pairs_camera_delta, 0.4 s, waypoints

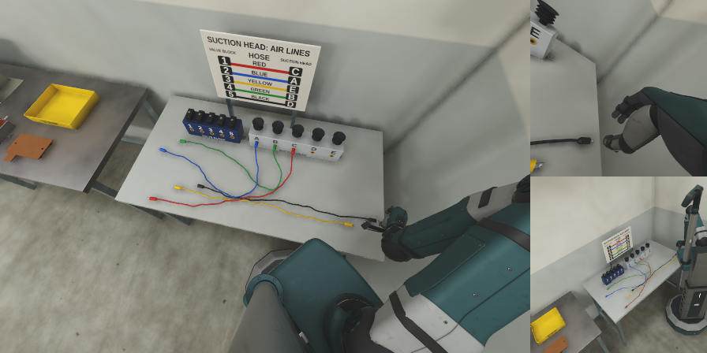R 468 163 785, 15 26 95, 68 -73 9, 34, tips 15 22 124, 24 71 125, 7 71 125. Base. Head 53 66. Camera 924, 0 -41 -91

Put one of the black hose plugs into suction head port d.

position x=+33 y=+42 z=+56 rotation rx=-7.1 ry=+9.6 rz=-13.8 grip=+1 thumb thumb_x=+0 thumb_y=+0 thumb_z=+0 index index_x=+0 index_y=+1 index_z=+0 | base forward=+0 left=+0 turn_left=+0.0
